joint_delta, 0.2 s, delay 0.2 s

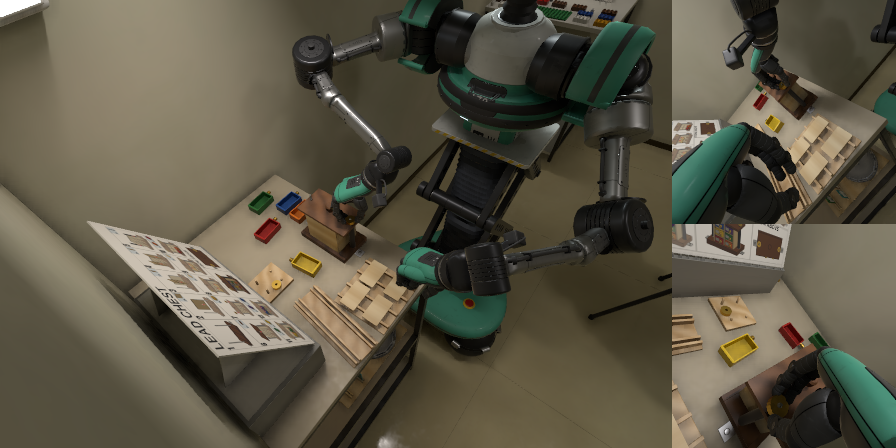R joints 93 34 -107 114 -122 103 -39, 433 -137 939, 1 0 -100, 51 -86 0, 18, tips 15 29 124, 24 62 125, 6 62 125, -10 42 57, -22 41 51. L joints 59 30 -36 78 85 -97 -69, 527 136 1019, 9 -1 -100, 21 98 0, 13, tips 15 -33 124, 24 -61 125, 7 -61 125, -10 -40 66, -21 -39 60. Torso joints 314. Base. Camera 862 297 1672, -41 -48 -78, -67 74 -9

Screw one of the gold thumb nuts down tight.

R562402437347748511762485t502514496i499493498m500494498r500500500l500500500 L500499499498499501499500t500500500i501499500m500500500r500500500l500500500 B500500500
